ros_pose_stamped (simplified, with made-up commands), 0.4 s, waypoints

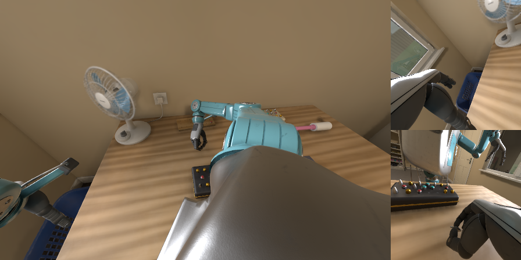R 258 -509 28, -45 16 -88, 24 97 5, 1, tips 19 34 106, 18 57 108, 7 44 68. L 471 -43 225, 0 0 -100, -100 0 0, 96, tips 15 12 123, 21 -106 124, 4 -106 125. Base. Head -68 42. Camera 123 -78 562, 28 -69 -67, -93 -38 0
right_pose: {position: {x: 0.2578, y: -0.5093, z: 0.0278}, orientation: {x: -0.111, y: -0.963, z: -0.055, w: 0.237}}
right_gripper: {position: 0.0010}
right_thumb: {thumb_x: 0.0186, thumb_y: 0.0342, thumb_z: 0.1060}
right_index: {index_x: 0.0184, index_y: 0.0567, index_z: 0.1083}
right_middle: {middle_x: 0.0067, middle_y: 0.0438, middle_z: 0.0677}
left_pose: {position: {x: 0.4708, y: -0.0429, z: 0.2254}, orientation: {x: 0.708, y: -0.707, z: -0.001, w: 0.001}}
left_gripper: {position: 0.0960}
left_thumb: {thumb_x: 0.0152, thumb_y: 0.0120, thumb_z: 0.1231}
left_index: {index_x: 0.0212, index_y: -0.1056, index_z: 0.1242}
left_middle: {middle_x: 0.0041, middle_y: -0.1062, middle_z: 0.1253}
base: {forward: 0.0000, left: 0.0000, turn_left: 0.000}
head: {pan: -1.182, tilt: 0.730}

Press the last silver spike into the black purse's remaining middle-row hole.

right_pose: {position: {x: 0.2675, y: -0.5184, z: 0.0280}, orientation: {x: -0.124, y: -0.974, z: -0.046, w: 0.185}}
right_gripper: {position: 0.0002}
right_thumb: {thumb_x: 0.0186, thumb_y: 0.0372, thumb_z: 0.1050}
right_index: {index_x: 0.0184, index_y: 0.0537, index_z: 0.1063}
right_middle: {middle_x: 0.0067, middle_y: 0.0442, middle_z: 0.0671}
left_pose: {position: {x: 0.4707, y: -0.0426, z: 0.2253}, orientation: {x: 0.707, y: -0.707, z: -0.002, w: 0.001}}
head: {pan: -1.180, tilt: 0.731}
